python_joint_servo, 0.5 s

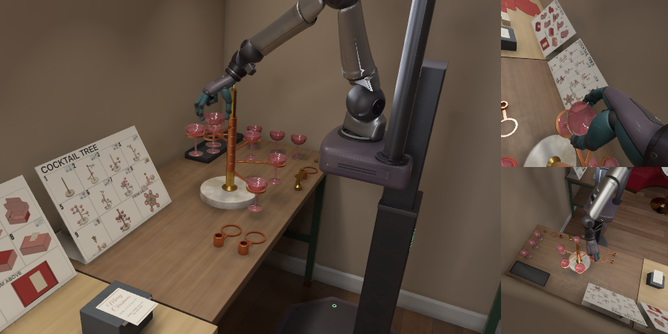R joints -55 27 -59 113 76 43 -89, 506 134 346, 1 1 -100, 77 63 2, 66, tips 15 7 124, 24 88 125, 6 88 125, -10 43 56, -22 42 51. Torso joints 782. Base. Camera -151 1326 775, 37 -84 -41, -90 -42 6
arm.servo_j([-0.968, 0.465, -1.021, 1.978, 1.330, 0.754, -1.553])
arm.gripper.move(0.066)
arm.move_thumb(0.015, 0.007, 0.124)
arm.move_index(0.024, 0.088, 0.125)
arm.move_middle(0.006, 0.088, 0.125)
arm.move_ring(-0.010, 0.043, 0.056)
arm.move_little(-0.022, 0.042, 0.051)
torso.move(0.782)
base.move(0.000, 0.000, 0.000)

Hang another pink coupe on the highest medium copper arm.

arm.servo_j([-0.893, 0.531, -0.927, 2.018, 1.487, 0.725, -1.706])
arm.gripper.move(0.051)
arm.move_thumb(0.016, 0.019, 0.124)
arm.move_index(0.024, 0.084, 0.126)
arm.move_middle(0.006, 0.081, 0.125)
arm.move_ring(-0.010, 0.042, 0.056)
arm.move_little(-0.021, 0.041, 0.052)
